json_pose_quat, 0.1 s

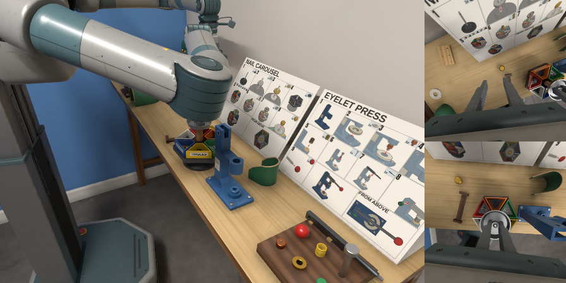R 488 -131 162, 0 0 -100, 17 -98 0, 19. L 575 104 227, 0 0 -100, 0 -100 0, 45. Base. Camera 331 -933 574, 21 83 -52, 97 -24 1
{"right": {"position": [0.488, -0.131, 0.162], "rotation": [0.000, -0.996, -0.087, 0.001], "gripper": 0.019}, "left": {"position": [0.575, 0.104, 0.227], "rotation": [0.002, -1.000, 0.000, -0.002], "gripper": 0.045}, "base": [0.000, 0.000, 0.000]}

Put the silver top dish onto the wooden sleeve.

{"right": {"position": [0.488, -0.131, 0.155], "rotation": [0.000, -0.996, -0.088, 0.001], "gripper": 0.000}}
